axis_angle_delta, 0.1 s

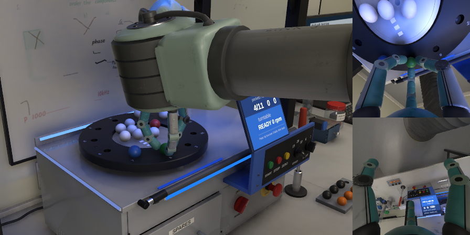R 382 27 270, 0 0 -100, 0 100 0, 142, tips 0 -82 147, 71 41 147, -71 41 147. L 546 518 51, 3 2 -100, 74 -68 1, 22, tips 0 18 146, 17 -9 146, -17 -10 146. Camera -155 483 376, 93 2 -36, 3 -100 1

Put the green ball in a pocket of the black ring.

right position: 0.0 0.0 0.0; rotation: 0.76 -0.64 0.05 0.1
left position: 0.2 0.0 1.1; rotation: 0.92 -0.38 -0.01 0.4; gripper: 2.7; thumb: 0.0 0.3 0.0; index: 0.2 -0.1 0.0; middle: -0.2 -0.2 0.0
